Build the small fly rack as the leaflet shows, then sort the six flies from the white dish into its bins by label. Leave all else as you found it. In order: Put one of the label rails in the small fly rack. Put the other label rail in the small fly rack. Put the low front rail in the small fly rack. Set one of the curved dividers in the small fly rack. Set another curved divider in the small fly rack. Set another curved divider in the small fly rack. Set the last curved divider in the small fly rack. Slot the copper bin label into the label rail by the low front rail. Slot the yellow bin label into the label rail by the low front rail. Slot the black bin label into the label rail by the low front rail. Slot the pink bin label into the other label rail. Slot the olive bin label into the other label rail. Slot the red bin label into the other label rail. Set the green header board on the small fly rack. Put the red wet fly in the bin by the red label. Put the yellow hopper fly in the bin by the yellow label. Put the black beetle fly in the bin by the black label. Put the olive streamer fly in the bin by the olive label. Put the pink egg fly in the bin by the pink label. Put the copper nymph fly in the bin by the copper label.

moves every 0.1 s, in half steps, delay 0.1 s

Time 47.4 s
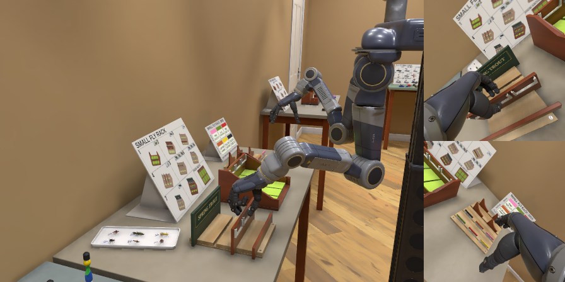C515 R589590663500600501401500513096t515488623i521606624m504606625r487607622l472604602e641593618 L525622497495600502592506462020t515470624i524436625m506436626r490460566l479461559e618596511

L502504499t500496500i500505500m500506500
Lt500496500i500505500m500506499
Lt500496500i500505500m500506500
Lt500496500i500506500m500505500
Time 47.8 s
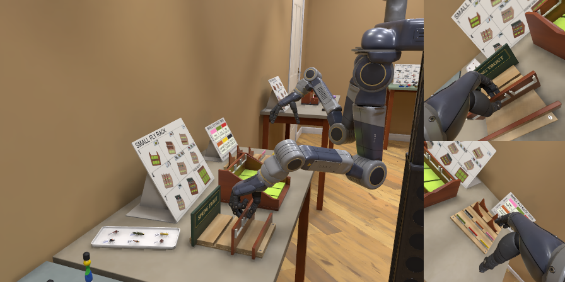C515 R588590663500600501401500513096t515488623i521606624m504606625r487607622l472604602e641593618 L525624497495600502592506462008t515465624i524442626m506444625r490460566l479461559e619596510

Lt500501500i500506500m500500499
Lt500496499i499502499m500503498
Lt501487496i498504498m500506497r500500498l500500499
L502498499t502480492i498507496m499509496r500500497l500500497
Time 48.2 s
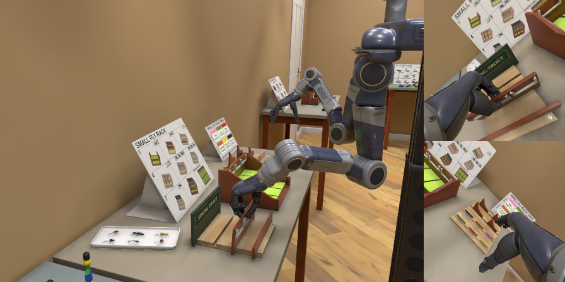C515 R588590663500600501401500513096t515488623i521606624m504606625r487607622l472604602e641593618 L525624497495600502592506462006t515466625i524446626m506445625r490460566l479461559e619596510

L502486499t502479492i498509496m499510495
L502470499r500500497l501499497
L502450499m500511495r500500497
L503432501l501499498e457498525
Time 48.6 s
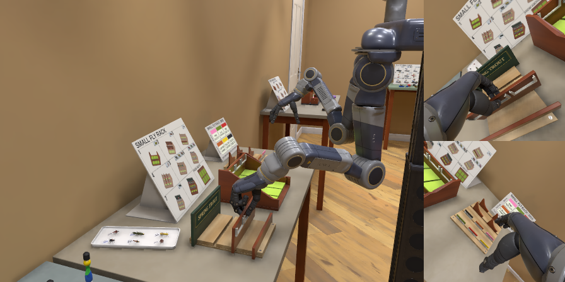C515 R588590663500600501401500513096t515488623i521606624m504606625r487607622l472604602e641593618 L525621497494600502592506462003t515464624i523446625m506446625r490460563l479461556e618596511

L506416512501500502500m499510495r500500497l500500498e453498527
L512412532502500504500
L523430558503500505500r500499497l500500498
L532452583505500509500
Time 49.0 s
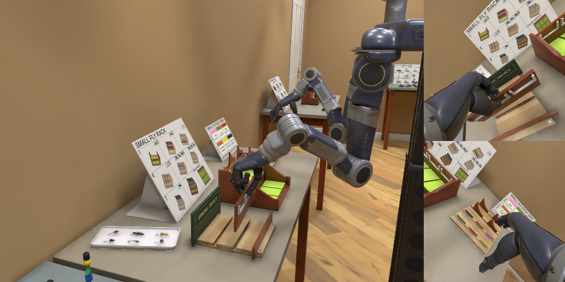C515 R588590663500600501401500513096t515488623i521606624m504606625r487607622l472604602e641594618 L527602502492600503592509463003t515464624i523446625m506446625r490460559l479460553e612596514

L539470592506500511500
L541480596508500511500r500499498l500499499
L539488597508500511500
L538492598508500511500
